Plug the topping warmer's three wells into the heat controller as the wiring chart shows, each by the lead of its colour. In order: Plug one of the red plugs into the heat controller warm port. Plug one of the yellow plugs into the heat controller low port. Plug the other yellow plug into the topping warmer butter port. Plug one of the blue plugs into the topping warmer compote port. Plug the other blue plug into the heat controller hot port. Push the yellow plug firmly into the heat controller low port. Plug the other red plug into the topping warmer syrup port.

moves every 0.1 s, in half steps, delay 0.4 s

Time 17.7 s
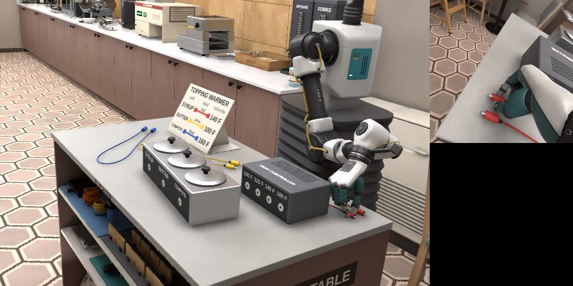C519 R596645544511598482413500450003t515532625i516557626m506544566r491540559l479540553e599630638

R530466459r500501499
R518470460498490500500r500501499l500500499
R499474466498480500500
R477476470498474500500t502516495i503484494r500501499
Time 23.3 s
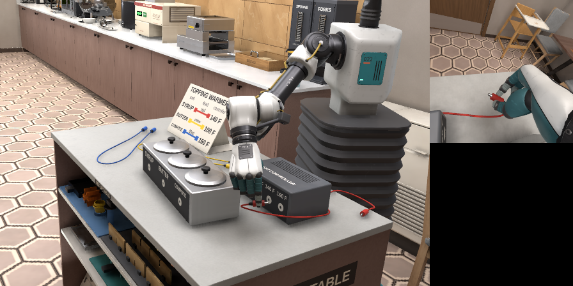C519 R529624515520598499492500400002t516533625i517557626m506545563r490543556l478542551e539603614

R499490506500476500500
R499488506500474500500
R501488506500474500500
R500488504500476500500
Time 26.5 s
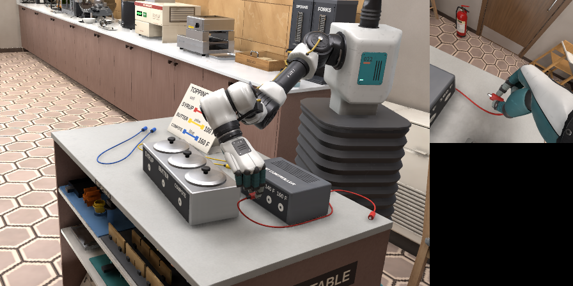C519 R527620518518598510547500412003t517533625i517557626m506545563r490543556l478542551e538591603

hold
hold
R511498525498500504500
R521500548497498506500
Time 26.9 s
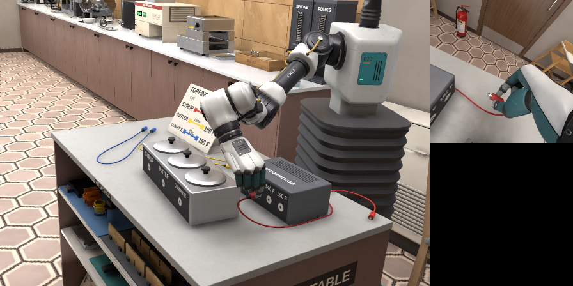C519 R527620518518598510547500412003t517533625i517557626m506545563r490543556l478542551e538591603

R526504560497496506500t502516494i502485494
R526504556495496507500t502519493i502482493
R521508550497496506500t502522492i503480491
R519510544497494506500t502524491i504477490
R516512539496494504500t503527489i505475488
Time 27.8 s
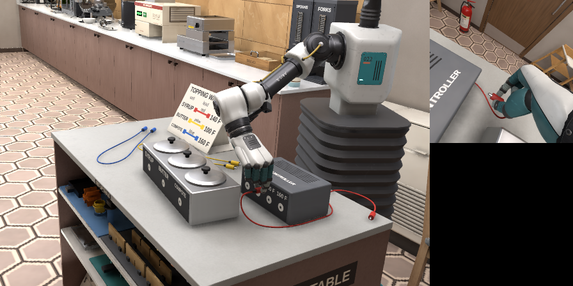C519 R533623532510599506551500414002t517534625i516556626m506545563r490543556l478542551e526597624

R500528520
R502526516
R501524514
R501520510
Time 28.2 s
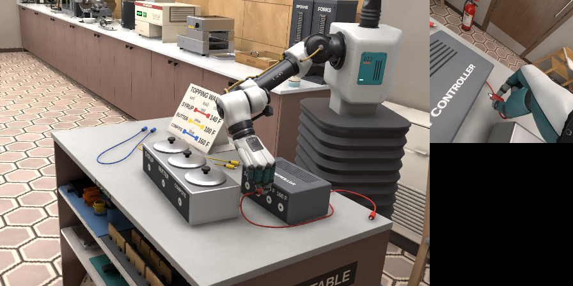C519 R535627537508600505552500415002t517534625i516557626m506545563r490543556l478542551e521595632

R501516508
R500508504
hold
hold
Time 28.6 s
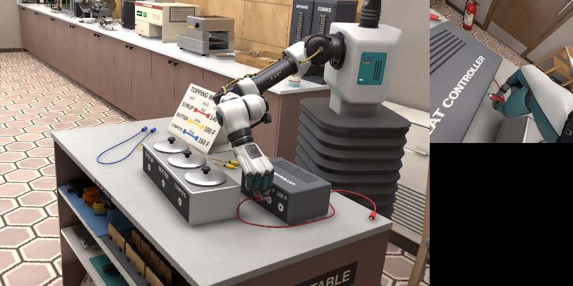C519 R534633541508600505552500415002t517533625i516557626m506545563r490543556l478542551e519594637

hold
hold
hold
hold
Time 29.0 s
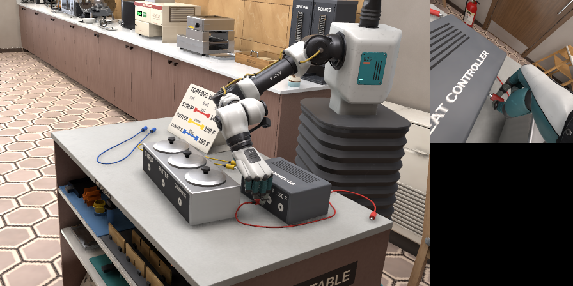C519 R534635541508600505552500415002t517533625i516557626m506545563r490543556l478542551e519595638

hold
R504498504
R507500507
R509500509t500514496i502486495
R509498507
hold
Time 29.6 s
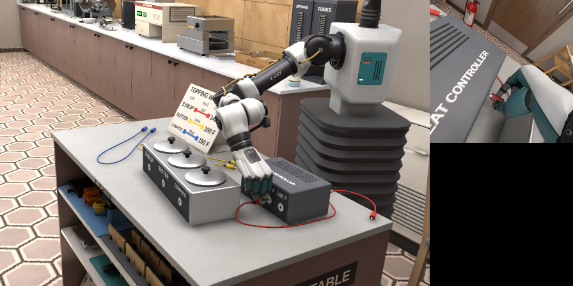C519 R534635541508600505552500415002t516533625i516557626m506545563r490543556l478542551e519595638

hold
hold
hold
hold
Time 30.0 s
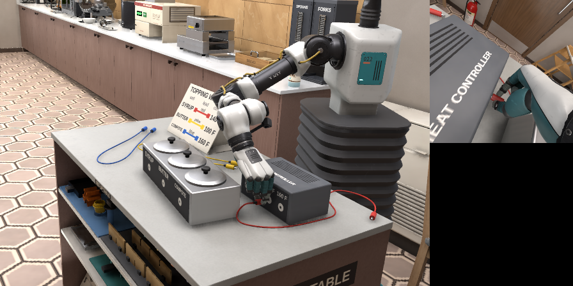C519 R535636542508600505552500415002t516534625i516557626m506545563r490543556l478542551e518594639

hold
R504496502
hold
R506496501
hold
R506496501
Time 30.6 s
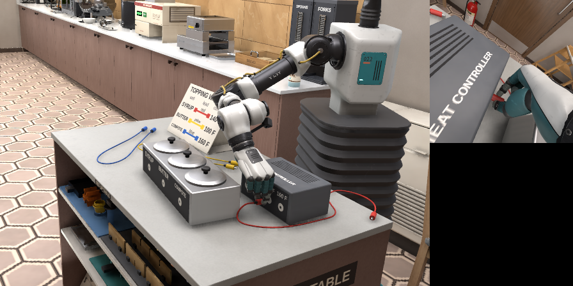C519 R535636543508600505552500415002t515534625i516557626m506545563r490543556l478542551e518594639

R504496504
R504496504
R504496504
hold
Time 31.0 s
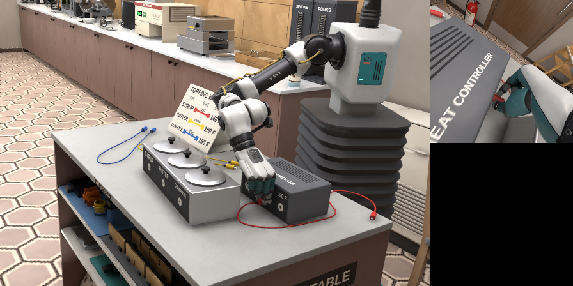C519 R536636542508600505552500415002t515534625i516557626m506545563r490543556l478542551e519595639

hold
Rt503516495i503484494
Rt502514496i502486495
Rt503516495i503484494
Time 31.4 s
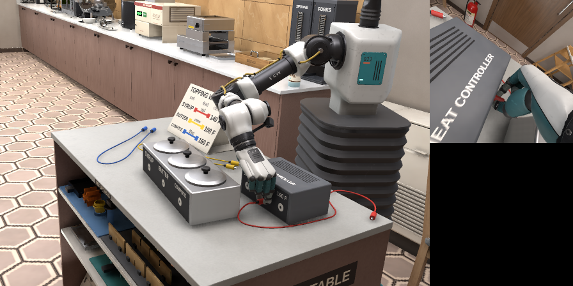C519 R537636543508600505552500415002t515534625i516557626m506545563r490543556l478542551e518595640

Rt503520493i504480492
R504498504t503523491i504478490
R506498503t503524490i502474487
R507500505t502515493i499485492
R506498503t503509497i500491496m500500501r500500501l501500501
R506498503t503494502i499505502m500499512r500497510l501497509
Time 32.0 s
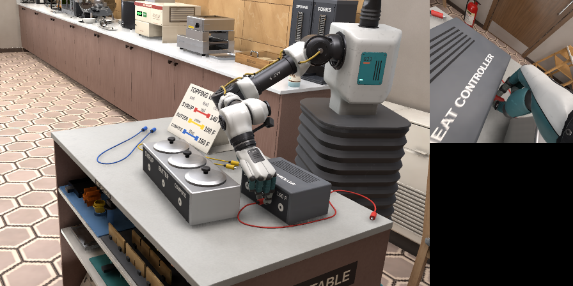C519 R537636543508600505552500415001t516535625i519557626m506545563r490543556l478542551e518595640

Rt504499501i500502501m500498511
R504496504t503501502i499505502
R505496506m500500502
R507498505t501503501
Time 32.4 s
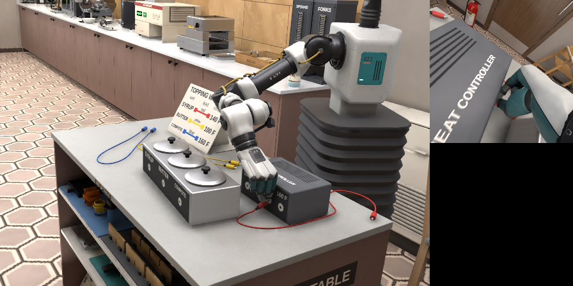C519 R538636543508600505552500415000t512542622i517550623m506545563r490543556l478542551e518595640

R506498503t502506498i501493498
R506498501t504516493i503482493m500500498r500501498l500501498
Rt504518492i503481492m500500497r500500497l501500497
Rt503511496i502488496m500500497r500500497l501500497
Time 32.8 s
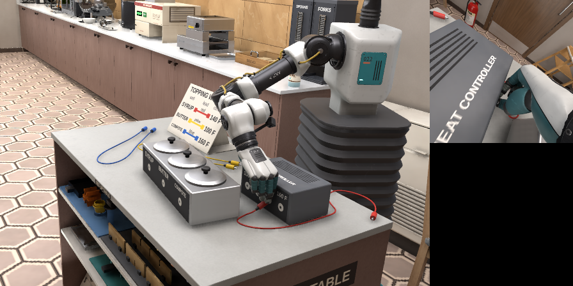C519 R538636544508600505552500415000t513540624i516555626m506543574r490540566l479539560e518594640

Rt503505499i499494498m500500497r500500497l500500498
Rr500501498l500501499
Rr500501500
Rt504508497i501493497r500501500
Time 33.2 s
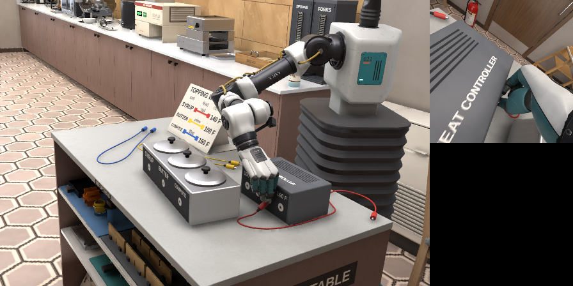C519 R538636544508600505552500415000t513543623i518552625m506543572r490540564l479539558e518594641

R500496500l500500499
R495488494t504501499i500500499m500500501r500500501l500500501
R491478489t503489501i499511501m500500503r500500502l500500502
R488472485t503482501i498518501m500500505
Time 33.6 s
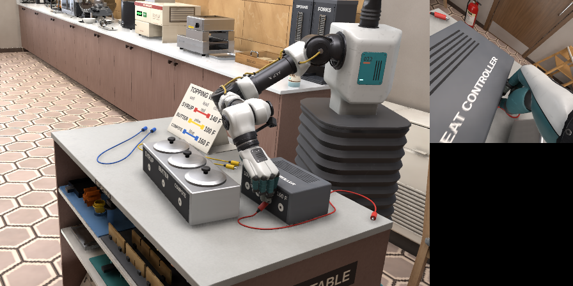C519 R539636544508600505552500415000t512542624i517551625m506543569r490541561l479540556e518594641

R488472485m500500502r500500502l500500502
R490472485i499509500m500500502r500500502
R491474487
R495482492r500499501l500499501
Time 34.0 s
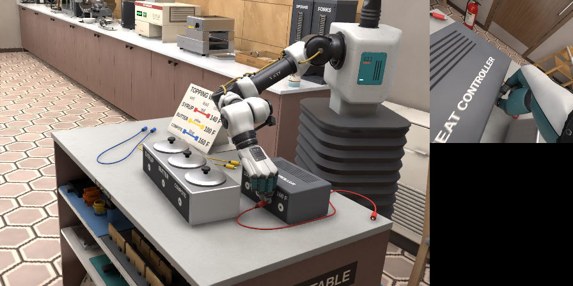C519 R537634543508600505552500415000t514540624i516554625m506543571r490541563l479540557e518594639

Rr500499501
hold
hold
Ri500501500
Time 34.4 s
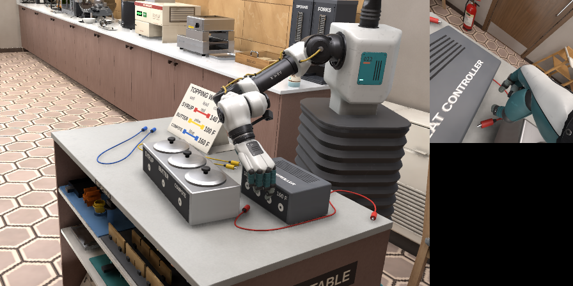C519 R535629539508600505552500415017t515524624i515569626m507543574r490541565l479540559e519594635

Rt500495501i500507501
Rt500484502i500518502
Rt500473500i500528499
Rt500471498i500527497
Rt500479497
hold
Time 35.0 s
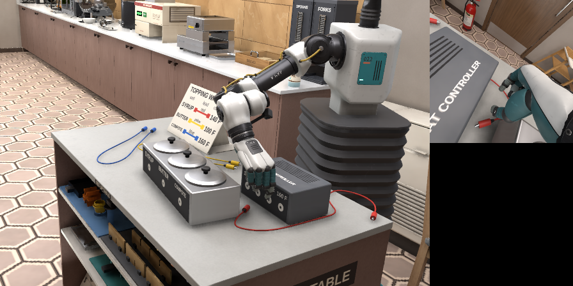C519 R535628539508600505552500415023t515521625i515574626m507543574r490540566l479539559e520594635

hold
hold
R498512502500490500500
R492526503500480500500
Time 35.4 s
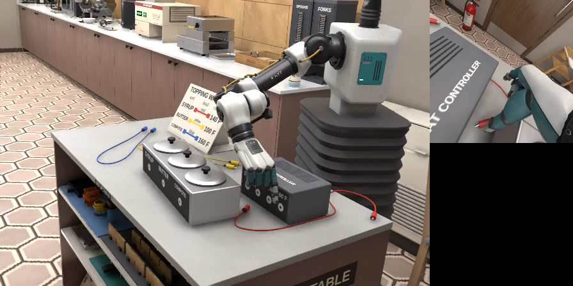C519 R535628539508600505552500415070t515489623i515605624m507543574r490540566l479539559e520594635

R494534503498474500500
R494530505498472502500i500501500
R498528504498476502500
R498526502500482502500
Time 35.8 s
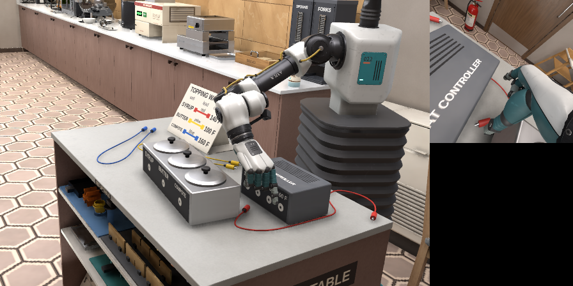C519 R534630539508600506556500417071t515488623i515605624m507543574r490540566l479539559e520595634

R502524502500490500500
R502522502
R502520502
R500518502
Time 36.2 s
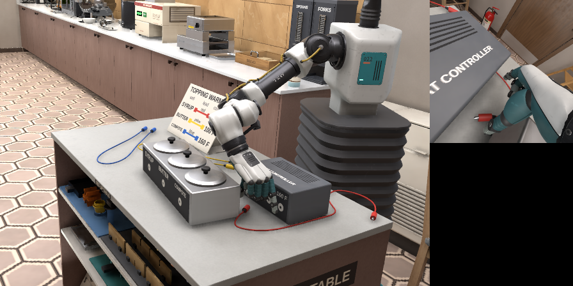C519 R533637539506600506569500428072t515488623i515606624m507543574r490540566l479539559e524598631

R502516502
R502514502
R502506502
hold
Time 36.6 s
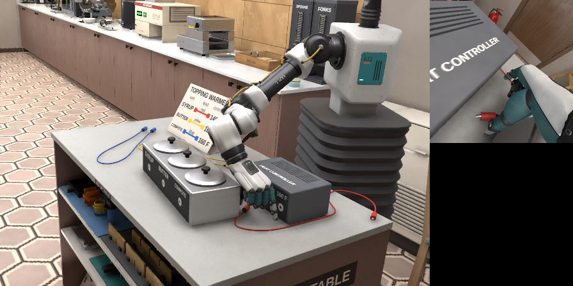C519 R533642539506600506572500430072t515488623i515606624m507543574r490540566l479539559e526601629

hold
hold
hold
hold
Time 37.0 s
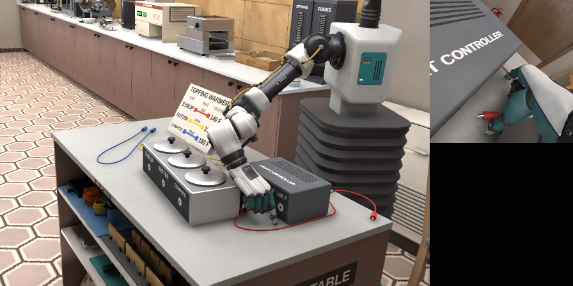C519 R533645539506600506572500430072t515488623i515606624m507543574r490540566l479539559e528602629

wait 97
R504496498t500508502i500492502
R507494493t500516501i500483500
R509494491t500515500i500484498
R509496493t500511496i500488492
R507496493t500509490i501488483
R507496493t501511484i501489486
R507496493t501510486i501496492
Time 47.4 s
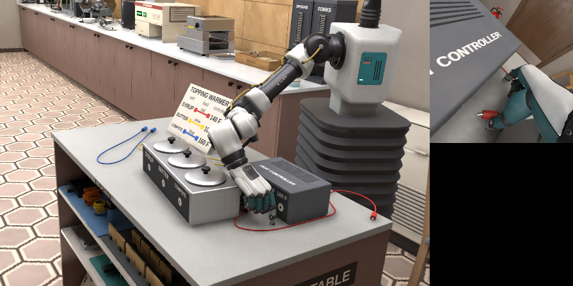C519 R533645538506600506571500430054t515499625i515592625m507543574r490540566l479539559e528603628

R509496493t500506492i500497498
R509496493t500503497
R507496493
Rt500503499i501496499m500500498r500500498l500501499
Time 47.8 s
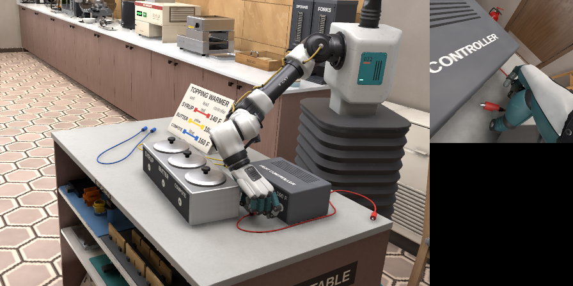C519 R534645536506600506571500430032t516513612i516576608m507543574r490540566l479539559e530604626

Rt500501500i500499500m499500500r500501500l501500500
Rt500503500i500497500m500500499r500500499l500500499
Rt500501500i499502500m500500501r500500501l500500501
Ri500502500
